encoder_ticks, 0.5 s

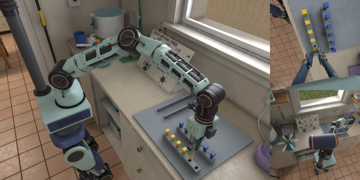R joints 31 58 -51 66 43 74 11, 376 -522 125, 0 0 -100, 100 -1 0, 19. Torso joints 431. Base. Camera -54 -780 793, 40 67 -63, 86 -51 0
2406,2708,1471,2799,2538,2886,2179,19,431,0,0,2048

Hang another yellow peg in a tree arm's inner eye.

2379,2621,1447,2789,2484,2969,2205,0,431,0,0,2048
